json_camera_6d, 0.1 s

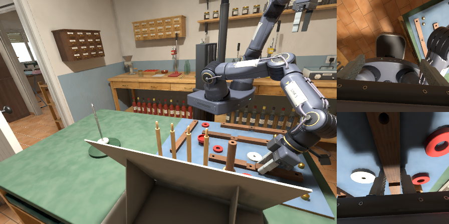R 335 196 552, -39 73 56, -41 41 -82, 27. L 592 -374 691, 7 91 42, -79 31 -53, 110. Base. Camera 459, -7 -91 -42
{"right": {"position": [0.335, 0.196, 0.552], "rotation": [0.825, 0.547, -0.142, -0.410, 0.406, -0.817], "gripper": 0.027}, "left": {"position": [0.592, -0.374, 0.691], "rotation": [0.610, 0.291, -0.737, -0.789, 0.307, -0.532], "gripper": 0.110}, "base": [0.000, 0.000, 0.000]}

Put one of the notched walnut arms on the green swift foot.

{"right": {"position": [0.335, 0.192, 0.550], "rotation": [0.825, 0.547, -0.142, -0.410, 0.406, -0.817], "gripper": 0.000}, "left": {"position": [0.592, -0.374, 0.691], "rotation": [0.610, 0.291, -0.737, -0.789, 0.307, -0.532], "gripper": 0.110}, "base": [0.000, 0.000, 0.001]}
